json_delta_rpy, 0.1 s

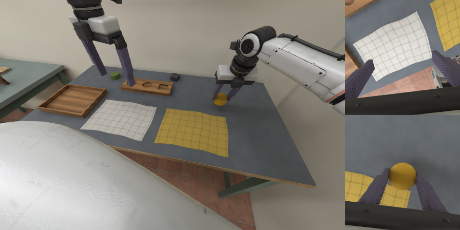R 607 38 86, 24 11 -96, 43 -90 0, 57. L 363 388 220, 0 0 -100, 0 -100 0, 128. Base. Camera 138 37 446, 56 31 -76, 48 -88 0

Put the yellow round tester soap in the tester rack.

{"right": {"position": {"x": -10.6, "y": 6.3, "z": 9.3}, "rotation": {"roll": -0.3, "pitch": 0.3, "yaw": 0.2}, "grip": 0.41}}
